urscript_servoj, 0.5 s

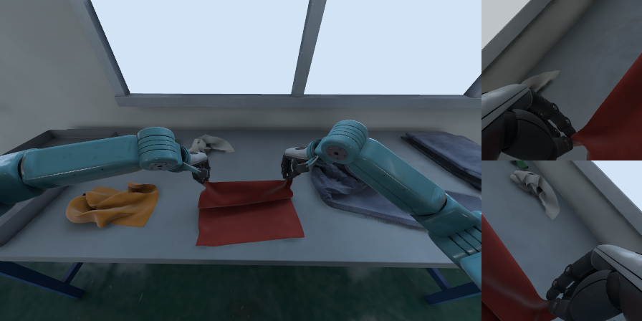R joints 68 39 -48 111 49 -84 36, 568 -159 88, -2 3 -100, 95 31 -1, 0, tips 16 44 122, 25 54 125, 4 52 124. L joints 97 42 -87 115 53 -74 68, 549 123 86, -1 -3 -100, -98 18 1, 0, tips 14 -47 122, 24 -55 125, 4 -50 122. Torso joints 203. Base. Head 0 40. Camera 199 0 466, 77 0 -64, 0 -100 0
servoj([1.1916, 0.6809, -0.8423, 1.9309, 0.8523, -1.4685, 0.6312]) # right
rq_move(255) # right
set_thumb([0.016, 0.044, 0.122]) # right
set_index([0.025, 0.054, 0.125]) # right
set_middle([0.004, 0.052, 0.124]) # right
servoj([1.6939, 0.7255, -1.5136, 2.0056, 0.9247, -1.2948, 1.1826]) # left
rq_move(255) # left
set_thumb([0.014, -0.047, 0.122]) # left
set_index([0.024, -0.055, 0.125]) # left
set_middle([0.004, -0.050, 0.122]) # left
set_torso([0.203])
set_base([0.000, 0.000, 0.0000])
set_head([-0.0004, 0.6985])

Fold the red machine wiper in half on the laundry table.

servoj([1.2538, 0.6098, -0.8617, 1.8045, 0.8137, -1.4780, 0.6036]) # right
set_thumb([0.019, 0.066, 0.111]) # right
set_index([0.020, 0.038, 0.117]) # right
set_middle([0.005, 0.047, 0.121]) # right
servoj([1.7119, 0.6706, -1.5012, 1.8887, 0.9354, -1.3077, 1.1469]) # left
set_thumb([0.019, -0.067, 0.111]) # left
set_index([0.020, -0.039, 0.117]) # left
set_middle([0.005, -0.047, 0.121]) # left
set_base([0.000, 0.000, 0.0001])
